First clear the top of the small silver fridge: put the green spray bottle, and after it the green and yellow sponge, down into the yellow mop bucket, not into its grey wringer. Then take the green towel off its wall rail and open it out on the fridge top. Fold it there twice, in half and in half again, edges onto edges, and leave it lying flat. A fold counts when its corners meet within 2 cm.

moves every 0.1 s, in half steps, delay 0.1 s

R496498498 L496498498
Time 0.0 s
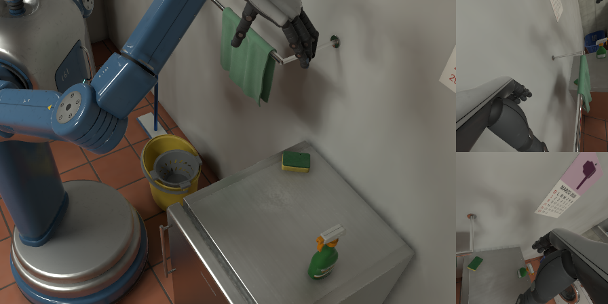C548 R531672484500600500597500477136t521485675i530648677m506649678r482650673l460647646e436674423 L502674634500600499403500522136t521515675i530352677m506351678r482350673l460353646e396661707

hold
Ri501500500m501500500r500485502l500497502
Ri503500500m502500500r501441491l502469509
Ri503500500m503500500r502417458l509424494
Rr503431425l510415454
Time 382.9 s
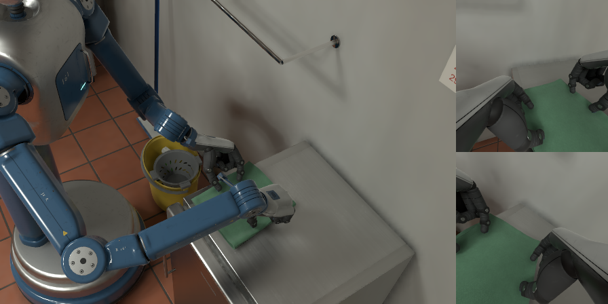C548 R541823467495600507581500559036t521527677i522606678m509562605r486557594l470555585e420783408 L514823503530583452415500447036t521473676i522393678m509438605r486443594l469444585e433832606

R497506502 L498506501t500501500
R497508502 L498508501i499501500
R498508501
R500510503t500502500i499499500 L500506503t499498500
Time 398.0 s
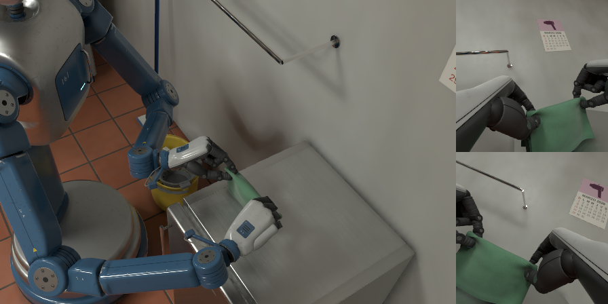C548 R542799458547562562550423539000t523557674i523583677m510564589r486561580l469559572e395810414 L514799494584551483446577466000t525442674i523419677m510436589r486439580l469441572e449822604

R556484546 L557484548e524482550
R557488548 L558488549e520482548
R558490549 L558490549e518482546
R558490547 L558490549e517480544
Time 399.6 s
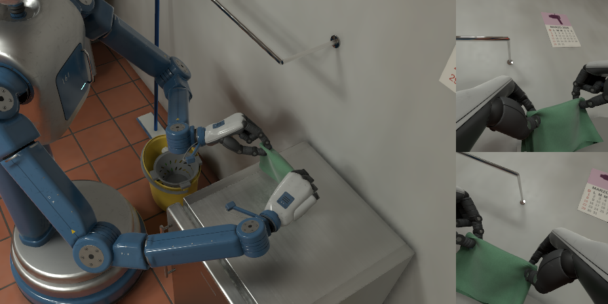C548 R568794478548560564549421538000t523557674i523583677m510564589r486561580l469559572e420804429 L541794514585549482448579468000t526442674i524419677m510436589r486439580l469441572e458814626

hold
hold
hold
hold
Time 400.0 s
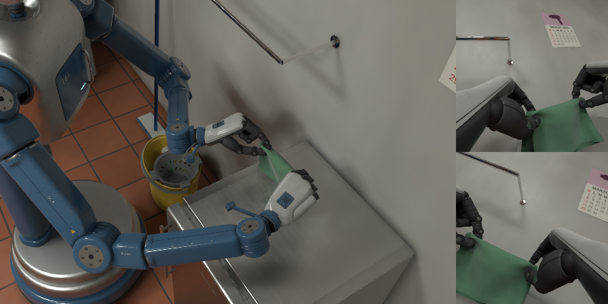C548 R568794478548560564549421538000t523557674i523583677m510564589r486561580l469559572e420804429 L541794514585549482448579468000t526442674i524419677m510436589r486439580l469441572e458814626

hold
hold
hold
hold
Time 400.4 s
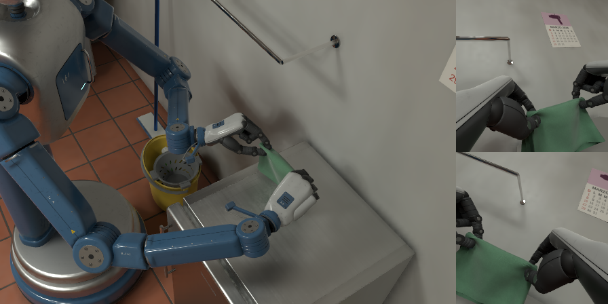C548 R568794478548560564549421538000t523557674i523583677m510564589r486561580l469559572e420804429 L541794514585549482448579468000t526442674i524419677m510436589r486439580l469441572e458814626

hold
hold
hold
hold
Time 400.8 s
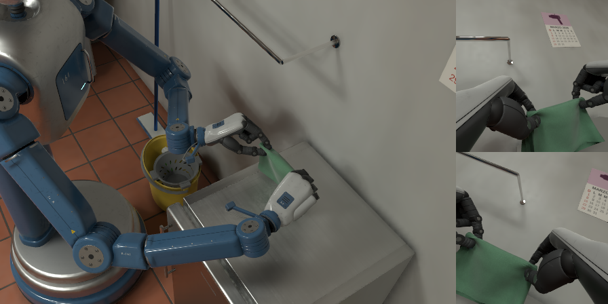C548 R568794478548560564549421538000t523557674i523583677m510564589r486561580l469559572e420804429 L541794514585549482448579468000t526442674i524419677m510436589r486439580l469441572e458814626

R486510495502500499500 L488508494
R475522486 L477520485
R466528477502502499500 L465526476499498498500
R463518473 L463520473e489514471
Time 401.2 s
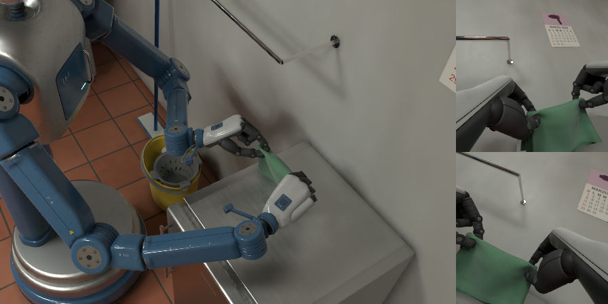C548 R566796477548560564549421538000t523557674i523583677m510564589r486561580l469559572e418806429 L539796513585549482447579468000t526442674i524419677m510436589r486439580l469441572e457815625

R458518473 L460518472
R457514472 L460514472
R458514473 L457514472
R459514470 L457514472
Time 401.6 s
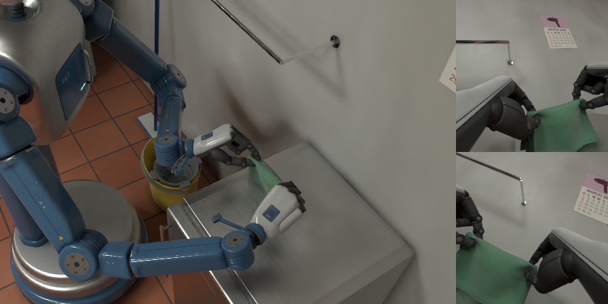C548 R559800472549560564549421537000t523557674i523583677m510564589r486561580l469559572e409810426 L532800507586548483449579467000t526442674i524419677m510436589r486439580l469441572e454818619

R460514472 L459514470e489510471
R459516470500498500500 L460516472e489510471
R457520472 L459518470500500503500e485512466
R457524472497498500500 L457524472499498506500e479516464
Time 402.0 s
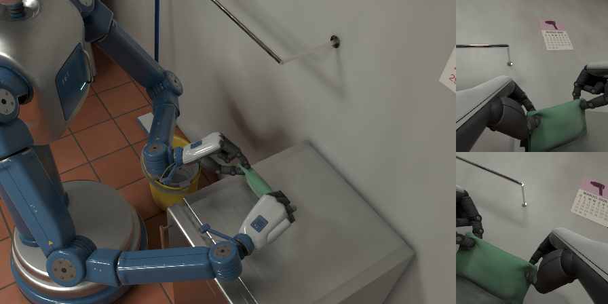C548 R550804465549560564548421537000t523557674i523583677m510564589r486561580l469559572e401813422 L523804500586548483449579467000t526442674i524419677m510436589r486439580l469441572e451821613

R458526473494500502500 L456526470497498507500e476516460
R458528473495500504500 L457530472497498510500e474518460
R458532473495498504500 L459532470495498511500e471518459
R457532472495498504500 L460532472497496510500e471516459
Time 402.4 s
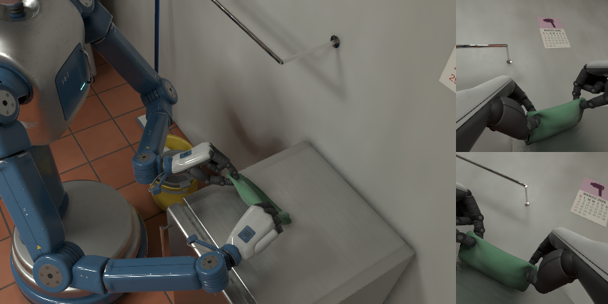C548 R542809459549561562549422539000t523557674i523583677m510564589r486561580l469559572e393815419 L515809495584551483446577466000t526442674i524419677m510436589r486439580l469441572e445825606

R460530475494498502500 L460530472497498507500e473514463
R464528477494498502500 L462528475497498507500e475512466
R470526479 L468524479e480510472
R473520483 L473520483500500503500e484506477
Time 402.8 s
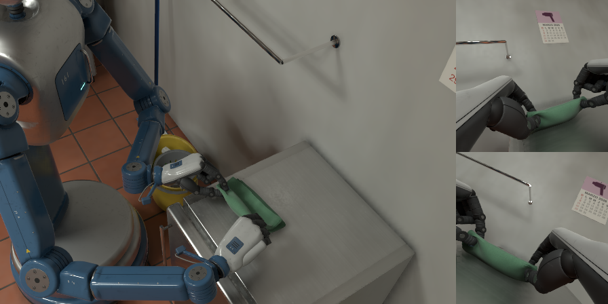C548 R533817452547565560550424542000t523557674i523582677m510564589r486561580l469559572e385816416 L506817488581556483442572463000t526442674i524419677m510436589r486439580l469441572e440828599

R474522484 L474520484e484506482
R477516485 L478518486e487504482
R484510492 L484510492
hold
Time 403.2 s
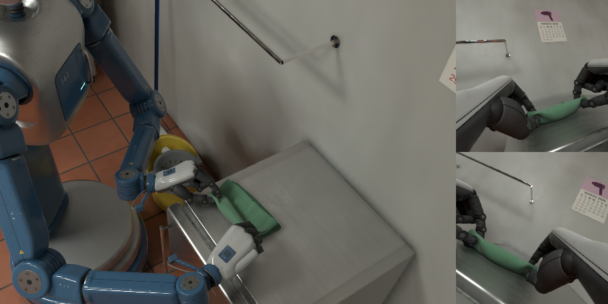C548 R528821448547565560550425543000t523557674i523582677m510564589r486561580l469559572e381816415 L501821484580557483441572463000t526442674i524419677m510436589r486439580l469441572e436829595

R500496503498500501500
hold
hold
R509478509e514490492 L509480509502498499500
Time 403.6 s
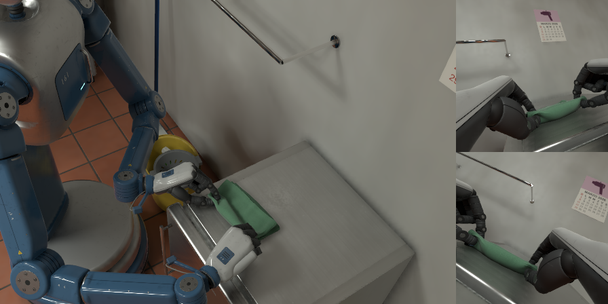C548 R527822448547566559550425543000t523557674i523582677m510564589r486561580l469559572e380816414 L501822484580557483441572463000t526442674i524419677m510436589r486439580l469441572e436830595

R518458519500502503500 L517460517505496496500
R529440526 L528444525505496494500
R529436531500502503500 L530440528507494493500e532480504
R532432531500502503500 L533434528507494493500e538476502
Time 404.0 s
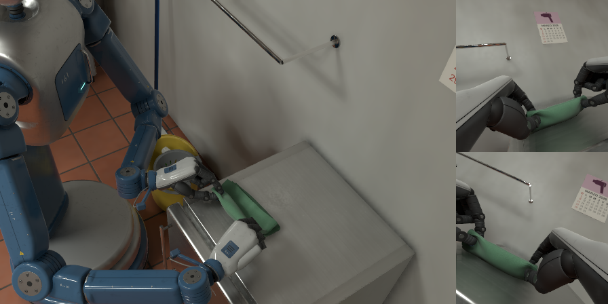C548 R531816451546566559552426543000t523557674i523582677m510564589r486561580l469559572e383814412 L504816486582556486443574464000t526442674i524419677m510436589r486439580l469441572e439828595

R531432529500502503500 L532432527507494493500e538476502
R528432529500504503500 L533436528510496493500e536478509
R524434530501508504500 L532440531510498493500e534476517
R510448525497518507500 L532450534505508494500e535478541
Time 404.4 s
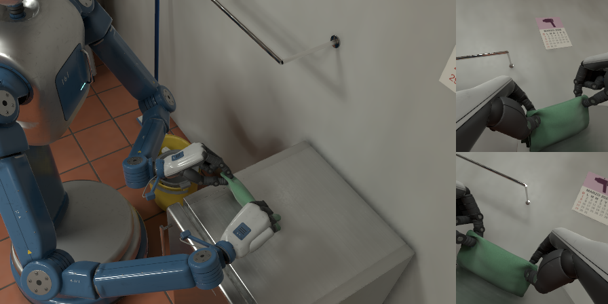C548 R538803456545568558555428542000t523556674i523582677m510564589r486561580l469559572e391808410 L511803492585553493448578466000t526442674i524419677m510436589r486439580l469441572e446824597

R495462521497528510500 L530464535502518496500e534482567
R479476515497534510500t502520493 L527478537503524498500e528484583
R473482514497534510500 L523486535503526500500e524480588
R472488513497532510500 L521490532503526500500
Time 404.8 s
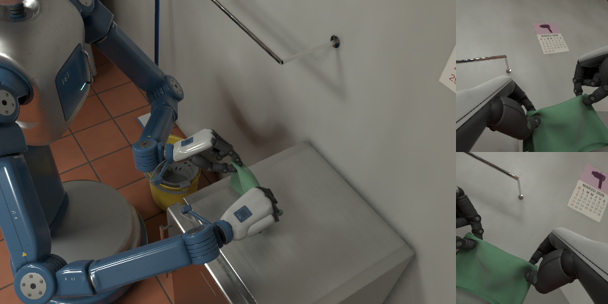C548 R539795459548572549566433534000t522556674i523582677m510564589r486561580l469559572e387802402 L518795498585551486447581474000t526441674i524419677m510436589r486439580l469441572e453820608

R475488513497530510500i504477491 L521492529502526499500
R475490516497532510500e485534523 L521492529500526500500
R473490517497534507500e490560551 L521492529501528502500
R468492521497536502500e489576570 L521492529501530502500
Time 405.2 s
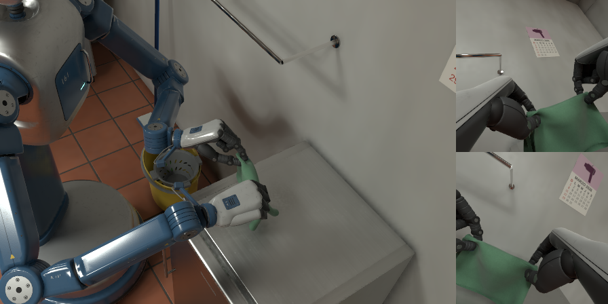C548 R534793461553577537577439519000t521556674i523582677m510564589r486561580l469559572e381802400 L522794503581552473443581486000t526442674i524420677m510436589r486439580l469441572e456815626

R461494521496536498500t503521492e483582582 L519494526501534502500
R458498523496538495500e479588597 L516496523501536502500
R456502524495538494500e478586610 L515496521500536500500
R457502526495538494500 L515498521500536503500
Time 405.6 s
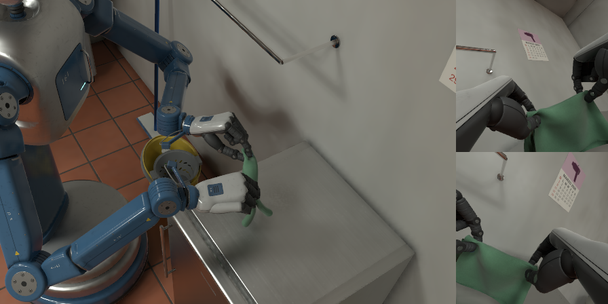C548 R527792464561576522578438499000t520557674i523582677m510564589r486561580l469559572e376818415 L526793507572554457440580500000t526442674i524420677m510436589r486439580l469441572e460806645

R457502526495538494500 L517500520500536503500
R457502526495538494500 L517496520500536503500e506438577
R459502525495536494500 L516498518500534503500e506440570
R464502521495532494500 L515498517500530503500
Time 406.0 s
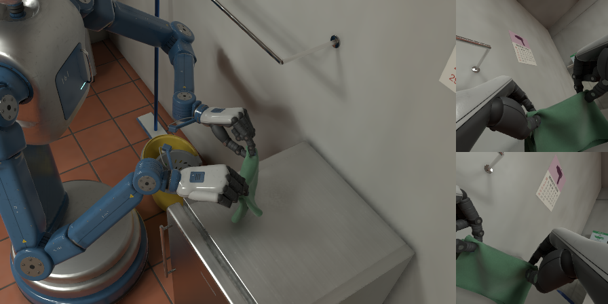C548 R519792467568573504572433480000t519557674i523582677m510564589r486561580l469559572e370834440 L528793509560555441441580515000t527442675i524420677m510436589r486439580l469441572e461795661

R472502515495524496500 L509500513500524503500
R481502508497516500500 L506498508500516503500
R491502504
L500500500500502500500
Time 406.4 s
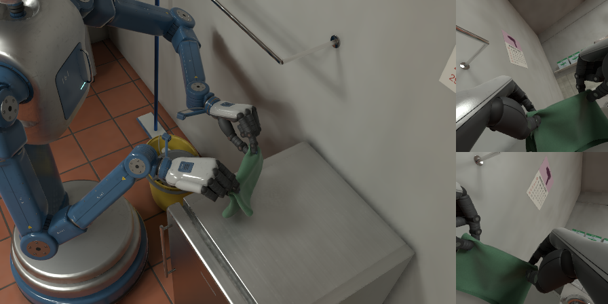C548 R514792470571570491565430470000t519557674i523582677m510564589r486561580l469559572e367841459 L530793511548556432443579525000t527442675i524420677m510436589r486439580l469441572e461787670

hold
hold
hold
hold
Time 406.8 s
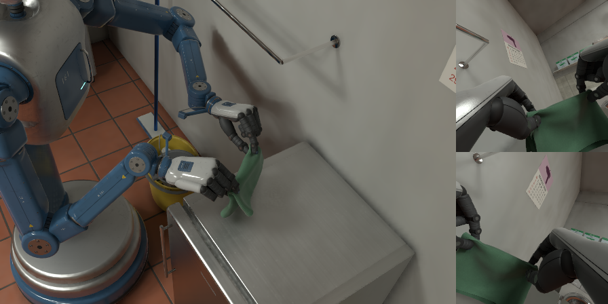C548 R513793470570571490565431469000t519557674i523582677m510564589r486561580l469559572e367841460 L530793512548556432444579525000t527442675i524420677m510436589r486439580l469441572e461787670

R498498497 L498498497
R496498495
hold
hold
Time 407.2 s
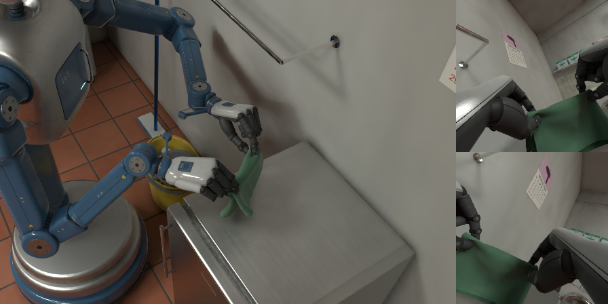C548 R513793470570571490565431469000t519557674i523582677m510564589r486561580l469559572e367841460 L530793511548556432444579525000t527442675i524420677m510436589r486439580l469441572e461787670

hold
hold
hold
hold
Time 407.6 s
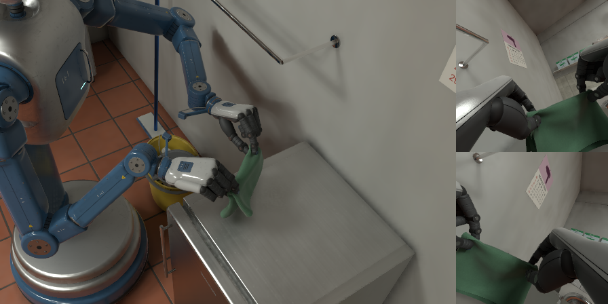C548 R513793470570571490565431469000t519557674i523582677m510564589r486561580l469559572e367841459 L530793511548556432444579525000t527442675i524420677m510436589r486439580l469441572e461787670

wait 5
Le491518494
Le475542489
Le463560483
Le460564479
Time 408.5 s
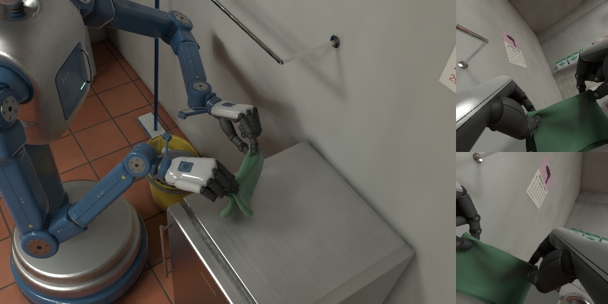C548 R513793470570571490565431469000t519557674i523582677m510564589r486561580l469559572e367841459 L530793511547556432443578525000t527442675i524420677m510436589r486439580l469441572e459791669

Le458566476
Le457564472
L497498500e455562468
Le457560467
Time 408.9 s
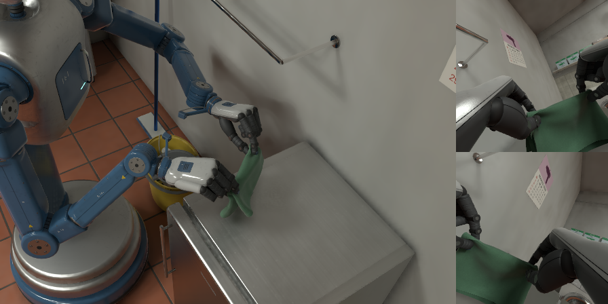C548 R513793470570571490565431469000t519557674i523582677m510564589r486561580l469559572e367841459 L530793511547556432443578525000t527442675i524420677m510436589r486439580l469441572e451803665

Le457558464
Le457556462
Le458552459
Le457550457
